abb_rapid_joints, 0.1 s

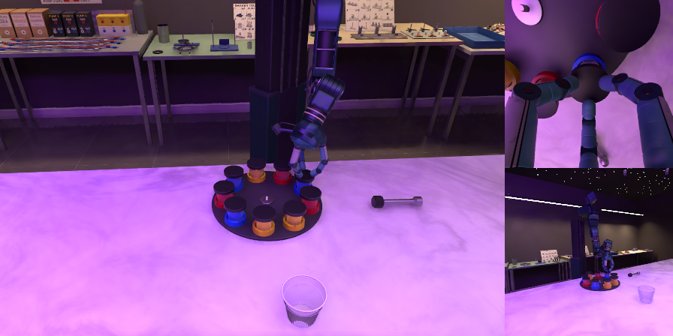R joints 49 10 109 -26 -87 -143, 299 -328 83, 0 0 -100, 4 100 0, 29, tips 0 -23 152, 20 12 152, -20 11 152. Torso joints 814. Base. Camera 855 -1058 671, -62 57 -54, 68 73 0
MoveAbsJ [49.3,9.7,109.2,-25.8,-87.3,-143.4], vmax, fine, tool0;
g_MoveTo 29.3;
Set_thumb [0.0,-22.8,152.1];
Set_index [20.2,11.7,152.2];
Set_middle [-19.7,11.4,152.4];
Set_torso [814.0];
Set_base [0.0,0.0,0.0];

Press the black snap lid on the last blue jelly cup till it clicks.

MoveAbsJ [49.3,9.5,106.6,-25.9,-85.1,-142.3], vmax, fine, tool0;
g_MoveTo 30.0;
Set_thumb [0.0,-23.0,152.2];
Set_index [20.7,11.2,152.6];
Set_middle [-20.1,11.9,152.9];
